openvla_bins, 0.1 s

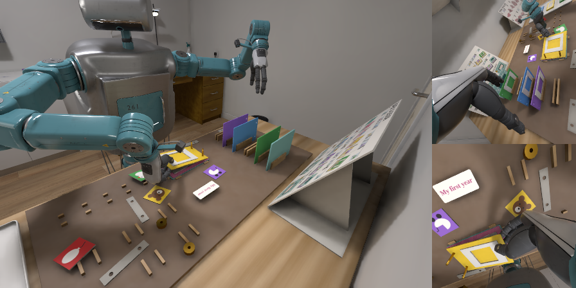R -147 67 614, 23 -7 97, -35 92 15, 12, tips 15 33 124, 21 60 125, 4 60 125. L 158 -231 783, -4 86 51, -9 -51 85, 96, tips 15 12 123, 21 -106 124, 4 -106 125. Base. Camera 1230, 4 -86 -52

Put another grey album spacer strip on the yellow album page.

124 129 125 125 127 130 31 128 128 128 128 128 128 128 128 128 128 128 128 128 128 128 255 128 128 128 128 128 128 128 128 128 128 128 128
